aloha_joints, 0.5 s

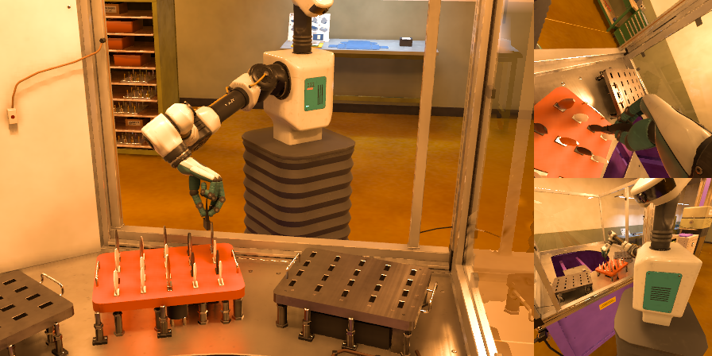R joints 40 64 65 88 -98 -85, 441 -590 252, 27 -12 -95, 39 92 0, 2, tips 15 38 124, 24 54 126, 6 56 125, -10 42 56, -22 42 51. Torso joints 460. Base. Camera 1757 -1221 879, -80 49 -35, 52 85 0
[0.700, 1.122, 1.143, 1.540, -1.718, -1.492, 0.02, 0.015, 0.038, 0.124, 0.024, 0.054, 0.126, 0.006, 0.056, 0.125, -0.010, 0.042, 0.056, -0.022, 0.042, 0.051, 0.460, 0.000, 0.000, 0.000]

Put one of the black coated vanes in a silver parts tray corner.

[0.681, 1.135, 1.174, 1.560, -1.707, -1.472, 0.00, 0.017, 0.053, 0.119, 0.022, 0.045, 0.123, 0.006, 0.050, 0.123, -0.011, 0.043, 0.056, -0.022, 0.042, 0.052, 0.460, 0.001, -0.001, -0.001]
